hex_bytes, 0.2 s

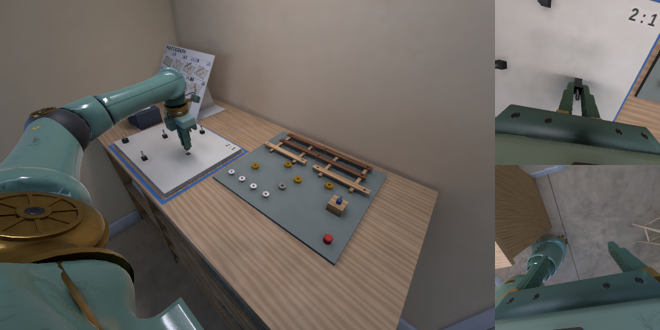R 536 212 -201, 0 100 0, 73 0 -69, 110. L -217 397 603, -1 100 7, 72 5 -69, 15. Base. Camera 1310, 0 63 77, 100 0 0

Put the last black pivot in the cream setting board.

8008008008008008000007F880D8A98228347FCFFF800800800
